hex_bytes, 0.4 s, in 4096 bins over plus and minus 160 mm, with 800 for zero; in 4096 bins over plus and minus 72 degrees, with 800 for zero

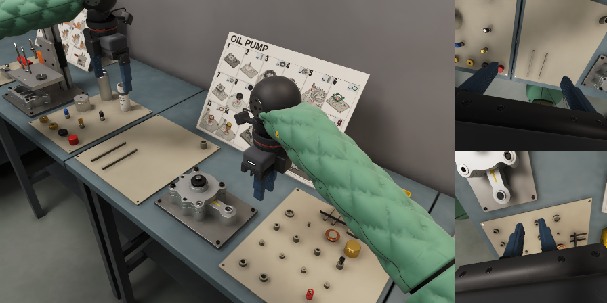R 89 503 528, 0 100 1, 64 0 77, 25. L -282 405 818, -1 100 0, 77 0 -64, 110. Base. Camera 1388, 2 61 79, 100 -3 0

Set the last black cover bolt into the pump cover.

41D81986B8037FC7FDCBA800800800800800800006800800800
